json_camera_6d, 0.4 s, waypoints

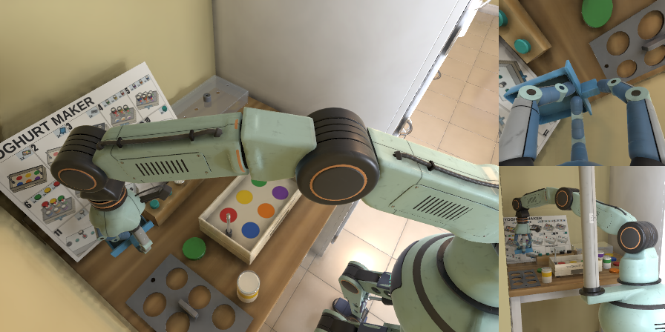R -245 148 631, -4 63 78, -9 77 -63, 27, tips 0 -19 143, 24 19 146, -14 -1 139. Base. Camera 1527, 4 -63 -78
{"arm": {"position": [-0.245, 0.148, 0.631], "rotation": [0.995, 0.101, -0.026, -0.094, 0.770, -0.631], "gripper": 0.027, "thumb": [0.000, -0.019, 0.143], "index": [0.024, 0.019, 0.146], "middle": [-0.014, -0.001, 0.139]}, "base": [0.000, 0.000, 0.000]}

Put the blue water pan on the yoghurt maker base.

{"arm": {"position": [-0.245, 0.148, 0.631], "rotation": [0.995, 0.101, -0.026, -0.094, 0.771, -0.630], "gripper": 0.012, "thumb": [0.000, -0.008, 0.137], "index": [0.002, -0.006, 0.131], "middle": [-0.002, 0.008, 0.137]}, "base": [-0.001, -0.025, 0.000]}
